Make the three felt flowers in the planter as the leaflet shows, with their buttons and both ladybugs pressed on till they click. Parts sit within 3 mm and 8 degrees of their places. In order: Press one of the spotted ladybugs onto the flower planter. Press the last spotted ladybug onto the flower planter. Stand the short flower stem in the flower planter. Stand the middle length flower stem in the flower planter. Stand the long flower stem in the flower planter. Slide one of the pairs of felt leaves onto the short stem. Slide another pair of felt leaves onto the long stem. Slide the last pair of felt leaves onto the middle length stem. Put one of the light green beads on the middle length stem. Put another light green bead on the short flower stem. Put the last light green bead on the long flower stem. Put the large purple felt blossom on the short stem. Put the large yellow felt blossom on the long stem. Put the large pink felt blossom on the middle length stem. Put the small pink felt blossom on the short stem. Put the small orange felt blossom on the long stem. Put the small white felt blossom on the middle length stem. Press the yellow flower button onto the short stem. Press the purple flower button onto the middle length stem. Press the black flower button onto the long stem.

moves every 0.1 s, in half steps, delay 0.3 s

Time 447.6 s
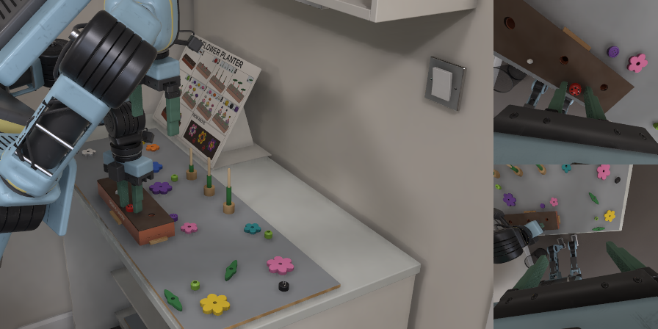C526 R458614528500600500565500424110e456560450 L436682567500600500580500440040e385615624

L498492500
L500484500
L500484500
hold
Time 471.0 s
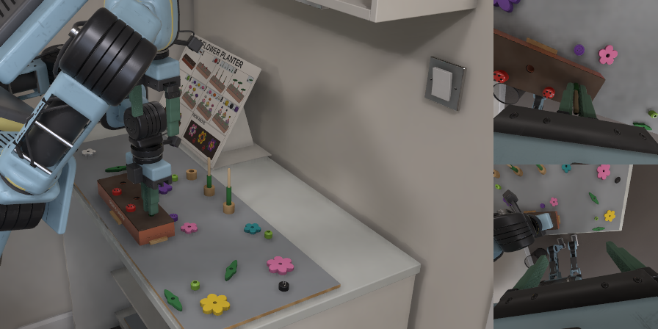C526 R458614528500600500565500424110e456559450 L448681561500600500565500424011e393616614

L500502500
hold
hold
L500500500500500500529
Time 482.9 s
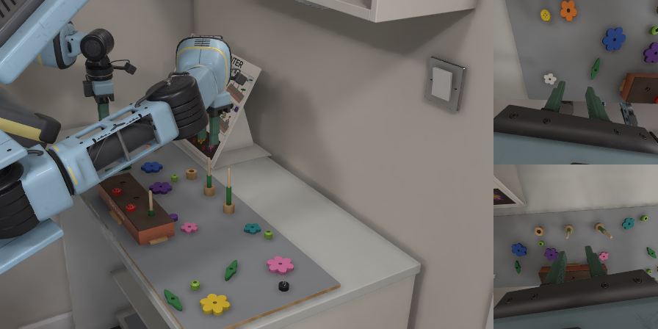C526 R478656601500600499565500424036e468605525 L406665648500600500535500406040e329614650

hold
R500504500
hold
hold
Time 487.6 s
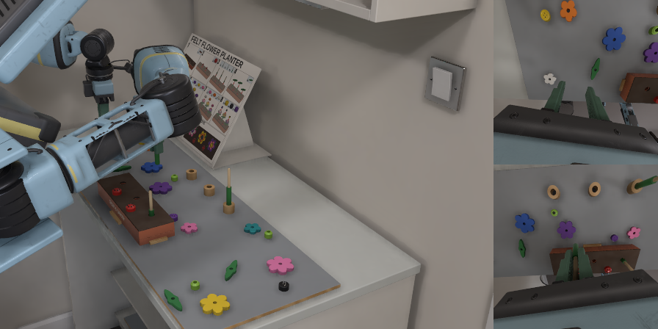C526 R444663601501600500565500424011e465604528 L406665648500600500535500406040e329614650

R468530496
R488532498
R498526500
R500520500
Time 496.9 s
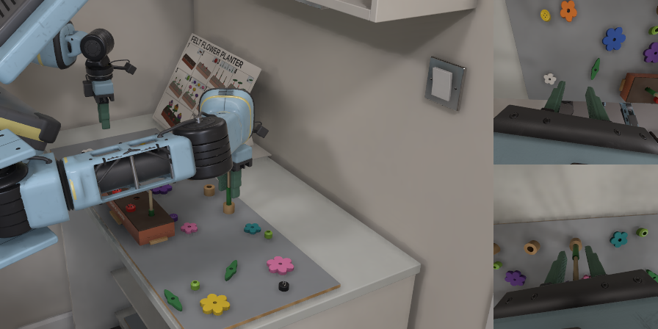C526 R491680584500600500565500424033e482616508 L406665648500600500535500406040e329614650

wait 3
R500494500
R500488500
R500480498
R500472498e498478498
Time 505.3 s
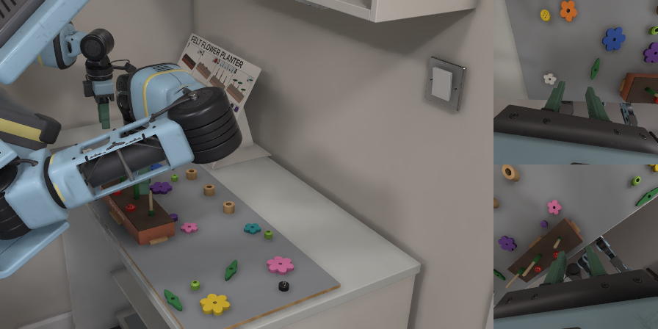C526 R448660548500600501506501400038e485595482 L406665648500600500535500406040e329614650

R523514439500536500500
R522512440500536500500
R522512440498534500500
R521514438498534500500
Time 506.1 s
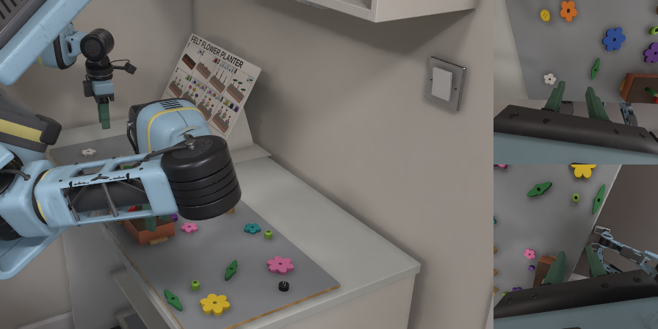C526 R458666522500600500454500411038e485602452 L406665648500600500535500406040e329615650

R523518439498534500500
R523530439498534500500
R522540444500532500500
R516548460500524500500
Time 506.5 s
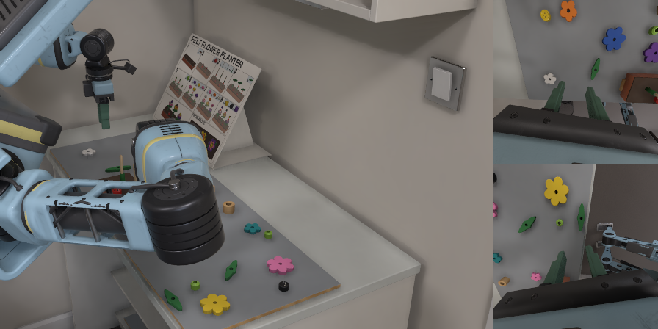C526 R462669508500600501432501427038e480609435 L406665648500600500535500406040e329615650

R509550477498514500500
R503544490
R502536498500502500500
R502526500
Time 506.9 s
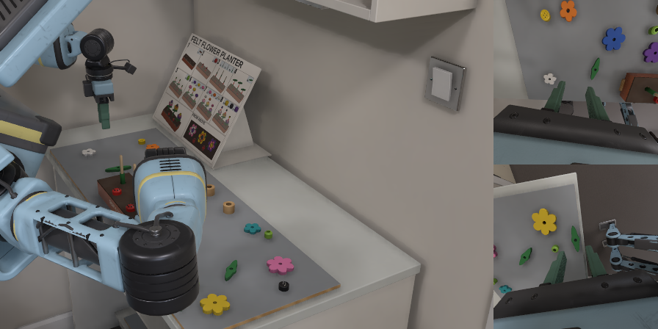C526 R466678498500600500418500442038e474618421 L406665647500600500535500406040e329615650

R500518500
R498512500
R500510502
hold
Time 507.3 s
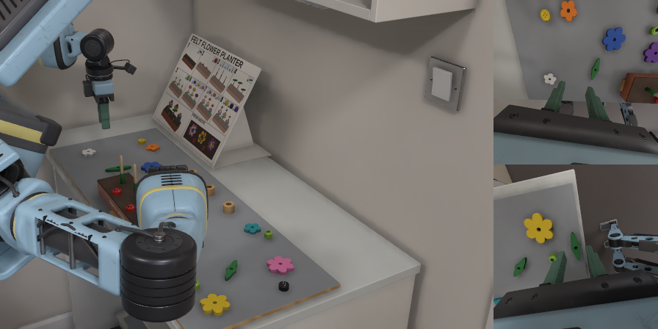C526 R467685497500600500417500444038e473621421 L406665648500600500535500406040e329615650

hold
hold
R498506500
R498512500
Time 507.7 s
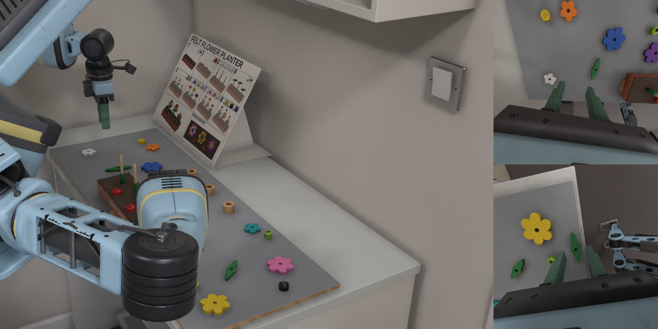C526 R467687497500600500417500444038e474621421 L406665648500600500535500406040e329615650

R500516500
R502518500
R500516500
R500512500
R500510500
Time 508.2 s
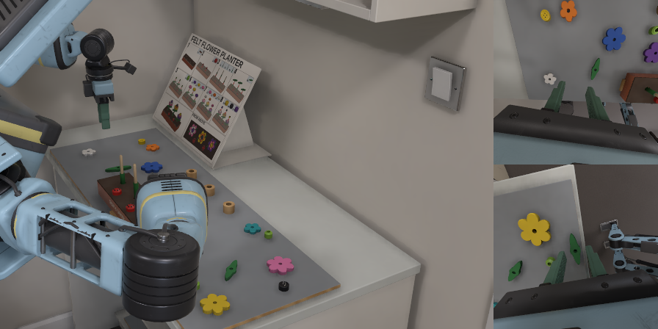C526 R467689497500600500417500444038e474622421 L406665648500600500535500406040e329615650

R500510500
hold
hold
hold
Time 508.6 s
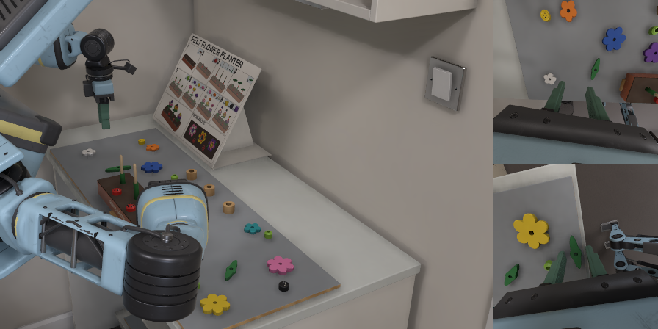C526 R467692497500600500417500444038e474622422 L406665648500600500535500406040e329615650

R500500500500500500495
hold
R500500500500500500495
hold
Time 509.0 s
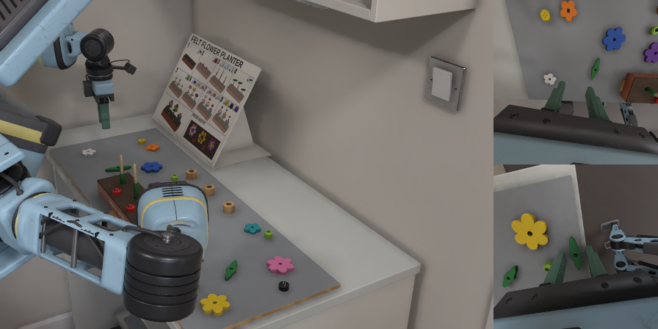C526 R467693497500600500417500444038e474622422 L406665648500600500535500406040e329615650

R500500500500500500495
hold
R500500500500500500495
hold
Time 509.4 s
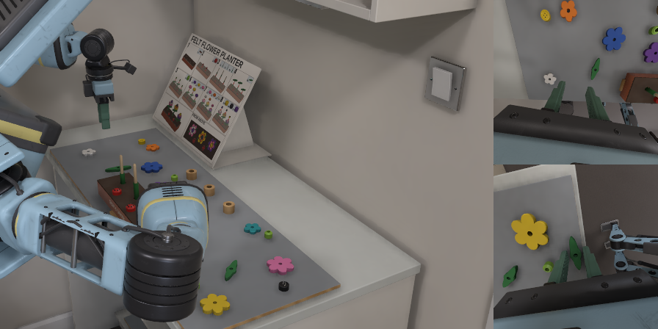C526 R467693497500600500417500444028e474622422 L406665648500600500535500406040e329615650

R500500500500500500495
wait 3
R501488504
R501476506
R499460508
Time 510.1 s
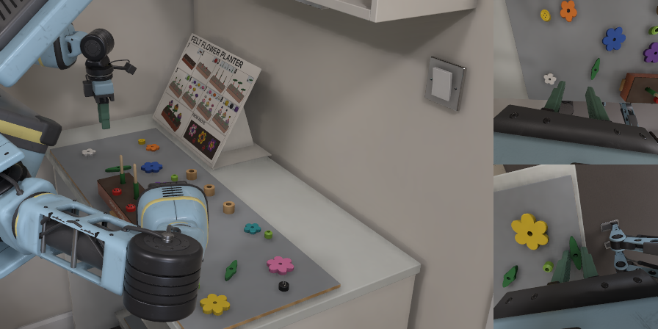C526 R467693497500600500417500444020e474622422 L406665648500600500535500406040e329615650

R498444512
R499426522500498500500
R497416534500494500500
R490426555498490500500e534448561
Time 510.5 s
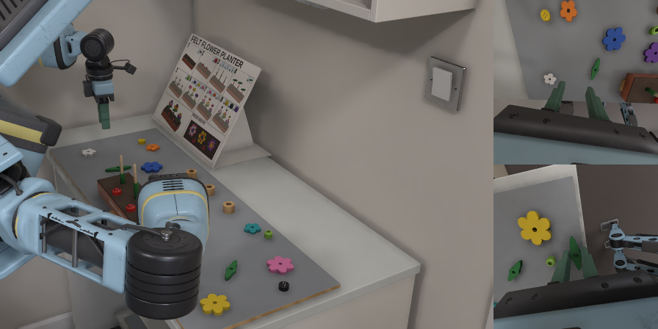C526 R467688498500600500417500444020e475621422 L406665648500600500535500406040e329615650

R484448572498484500500
R476466588500478500500e538444602
R471480593502474502500
R469484595502474500500
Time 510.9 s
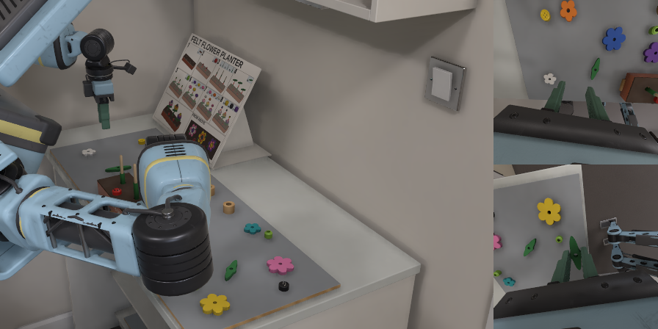C526 R466671506500600500420500441020e479614430 L406665647500600500535500406040e329614650

R467486596500474500500e516466615
R468486597500474500500
R471486595502474500500
R473486591502474500500e493482598
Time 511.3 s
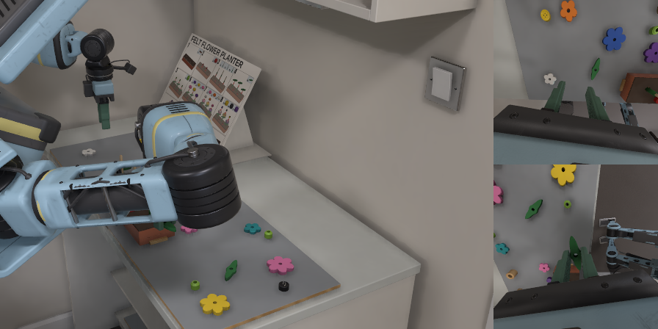C526 R460666526500600500432500427020e486604453 L406665648500600500535500406040e329614650

R474486587502476500500
R477488576502478500500
R480496560500482500500
R486508541500490500500
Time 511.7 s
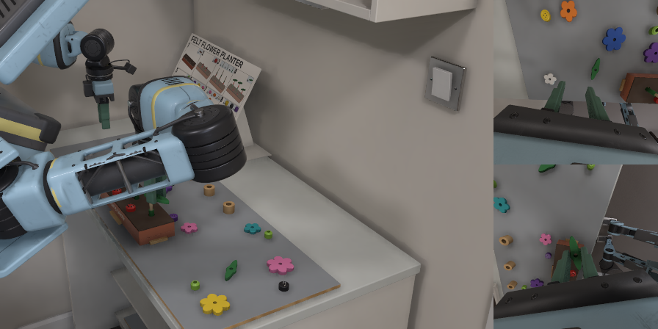C526 R453663546500600499447500415020e486598477 L406665648500600500535500406040e329614650

R492518525502494500500
R496520512502496500500
R499520504e499502506
R500516502
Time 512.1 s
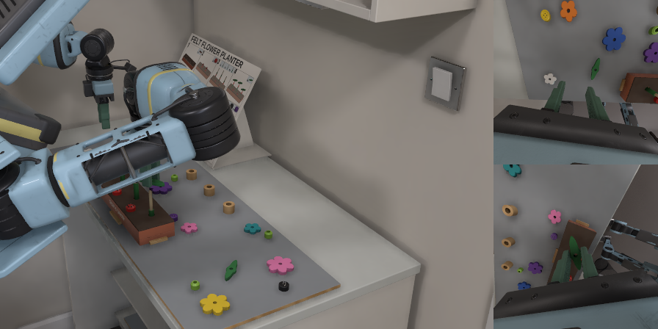C526 R449662560500600499459500409020e484598492 L406665648500600500535500406040e329614650

R500510500
hold
R500502500
hold
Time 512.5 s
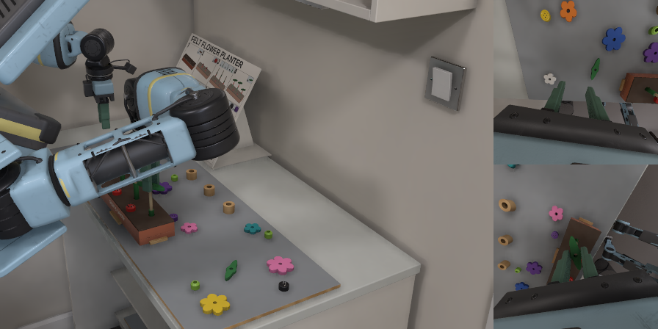C526 R449666561500600500460500408020e484599493 L406665648500600500535500406040e329614650

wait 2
R500502500
R498504500
hold
R498504502
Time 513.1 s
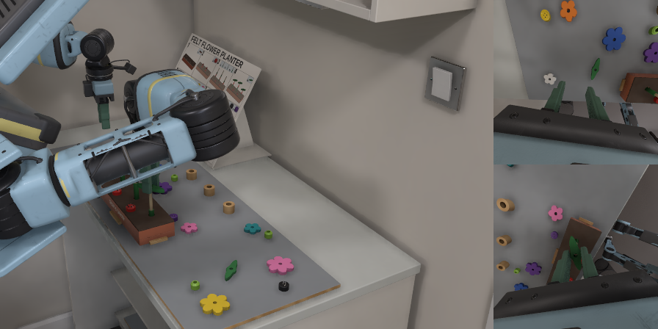C526 R449667561500600500460500408020e484600494 L406665648500600500535500406040e329614650

R500504502
R500506500
hold
R500504500
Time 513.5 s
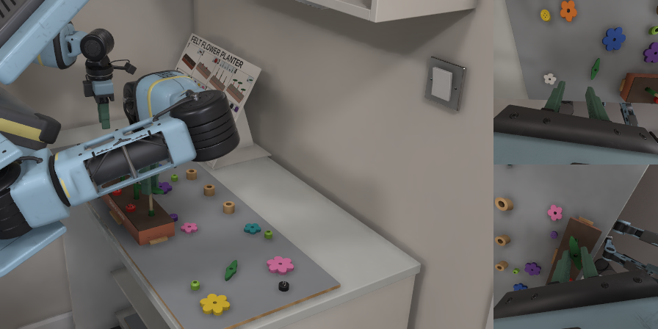C526 R448668561500600500460500408020e484600494 L406665648500600500535500406040e329614650

R500506500
R498506500
hold
hold
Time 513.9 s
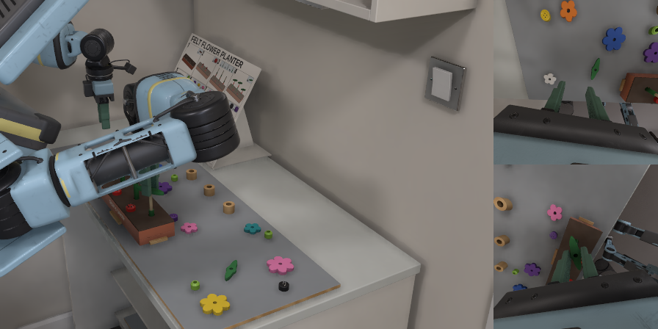C526 R448669561500600500460500408020e484600494 L406665648500600500535500406040e329614650

hold
R500506500
R500512498
R500518498
R502522500
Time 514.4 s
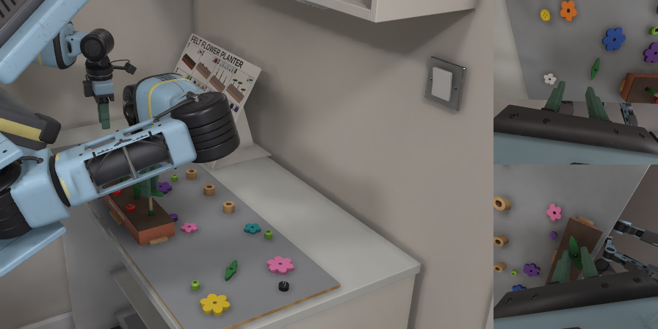C526 R448669561500600500460500408020e484601494 L406665648500600500535500406040e329614650

R502526500
R500526500
R500522500
R500518500
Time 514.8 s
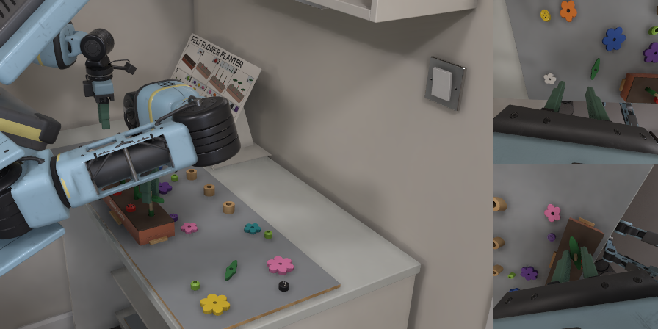C526 R448673561500600500460500408020e484603495 L406665648500600500535500406040e329614650

R500514500
R500510500
R500508500
R500506500
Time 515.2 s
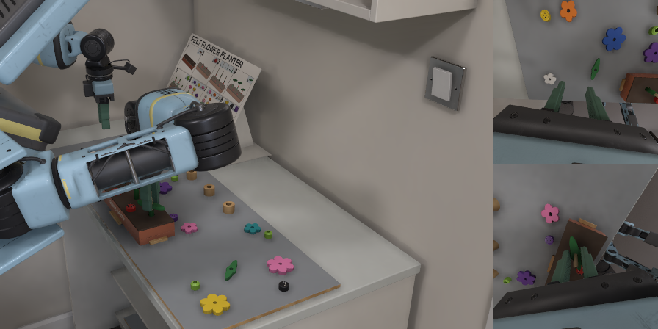C526 R448678561500600500460500408020e485605495 L406665648500600500535500406040e329614650

R500504500
hold
hold
R500500500500500500518
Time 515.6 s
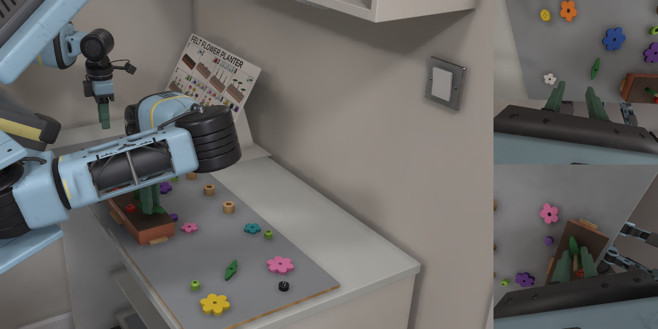C526 R448680561500600500460500408020e485606496 L406665648500600500535500406040e329614650

hold
hold
hold
hold
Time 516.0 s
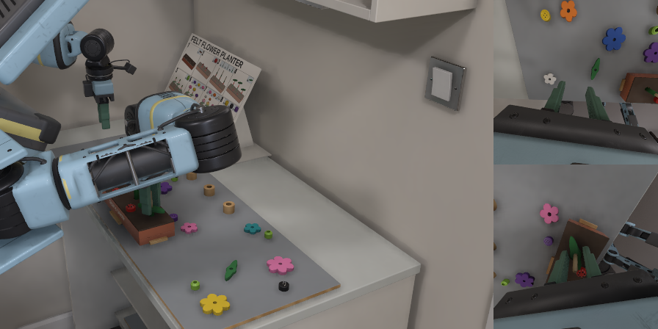C526 R448680561500600500460500408035e485607496 L406665648500600500535500406040e329614650

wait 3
R500486500
R500468500
R500446500e493468493
R500430498500502500500
R509428491498510500500
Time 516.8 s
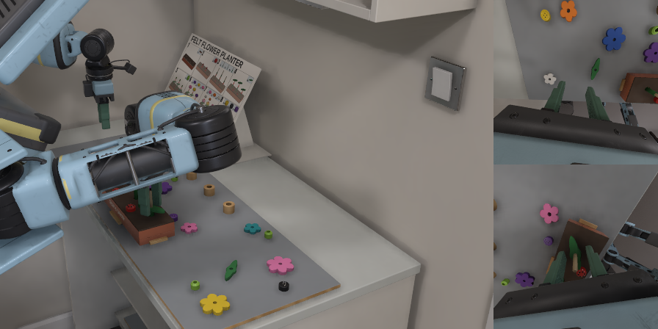C526 R448679561500600500460500408038e485606496 L406665648500600500535500406040e329614650

R521438483500518500500
R530468476500526500500
R536494471500532500500
R539510469500534500500e508500459
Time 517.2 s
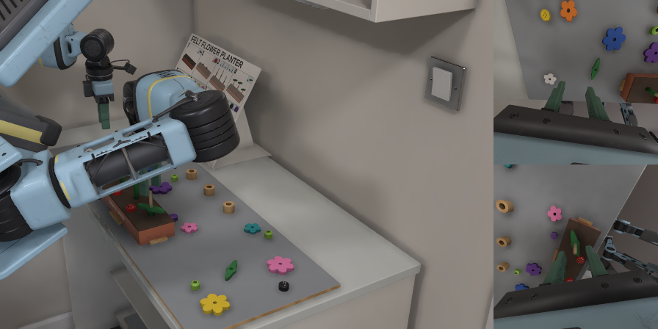C526 R449665560500600500457500409038e484599492 L405665648500600500535500406040e329615650

R539512467500536500500
R537512467500534500500
R539512467498534500500
R539510469498534500500
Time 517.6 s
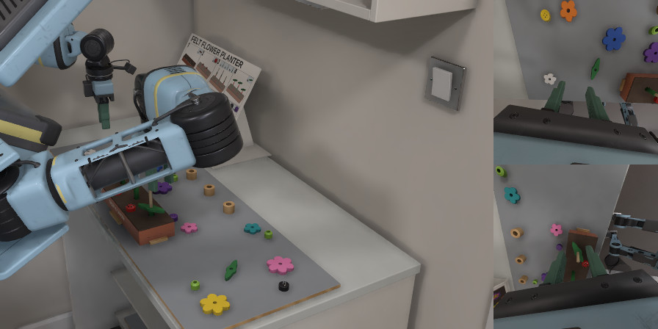C526 R456662555500600500438500421038e485598483 L406665648500600500535500406040e329615650

R536510471500534500500
R537510469500536500500
R537510467500536500500e500504460
R537510465500534500500
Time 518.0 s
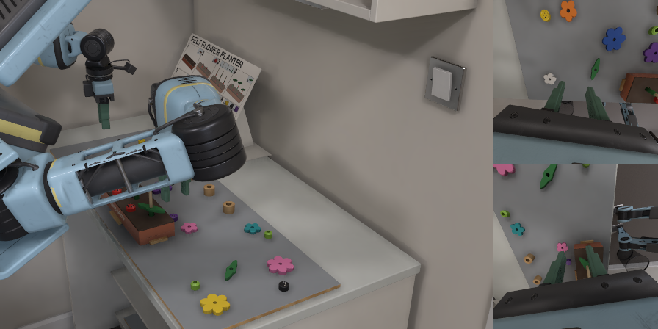C526 R465664548500600500420500440038e487599474 L406665648500600500535500406040e329615650

R537510467500534500500
R539510467500534500500
R539512467500534500500
R539512467500536500500
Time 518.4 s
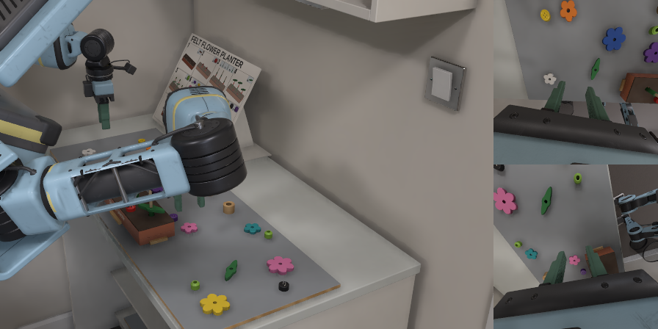C526 R473666540500600500407500463038e487601465 L406665648500600500535500406040e329615650

R537512467498536500500
R537514467498534500500e496506469
R539516467500534498500
R537524469500534498500
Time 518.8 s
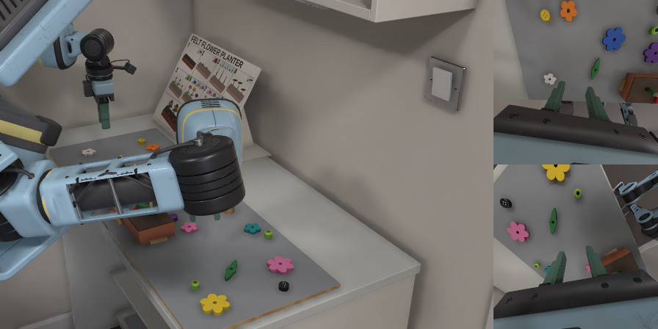C526 R481669533500600500401500489038e487604457 L406665648500600500535500406040e329615650

R535536468500532500500
R527540478500524500500
R520542485500516500500
R511540493500508500500
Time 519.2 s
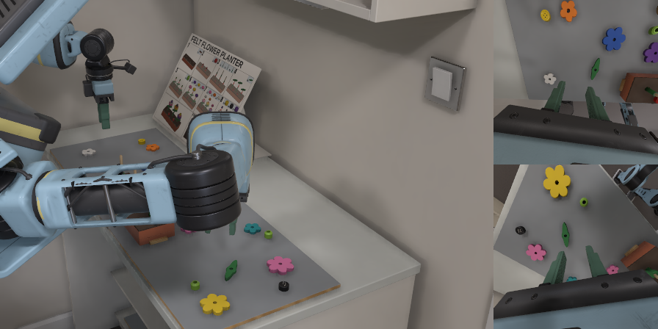C526 R489673526500600500401500515038e486607450 L406665648500600500535500406040e329614650

R505532497500504500500
R500524498
R502518500
R502514500
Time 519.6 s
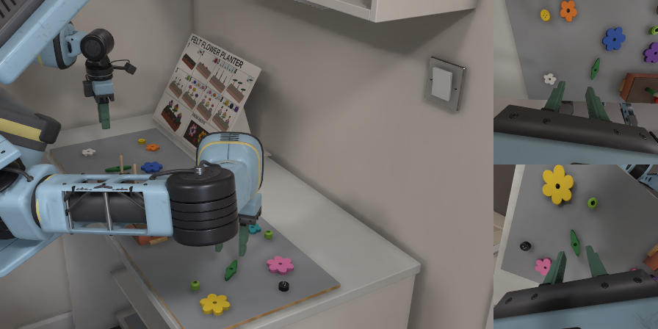C526 R494681522500600500404500528038e486611447 L406665648500600500535500406040e329614650

R500510500
hold
hold
R500500500
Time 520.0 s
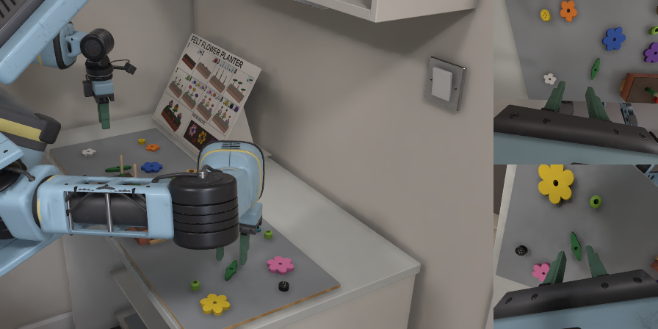C526 R494686522500600500404500529038e486613448 L406665648500600500535500406040e329614650

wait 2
R500506500e500494502
R500514502
R500518502
R500520500
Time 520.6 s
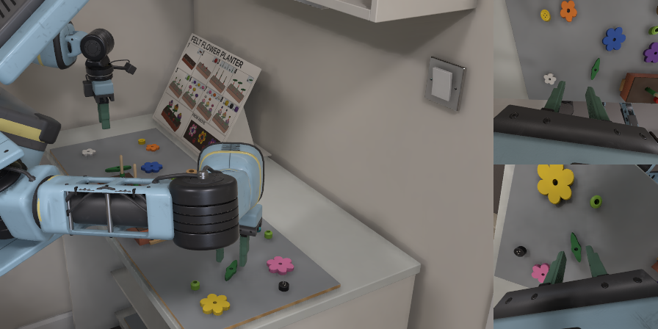C526 R494686522500600500404500529038e486613448 L406665648500600500535500406040e329614650

R500518500
R500514500
R500510500
R500506500
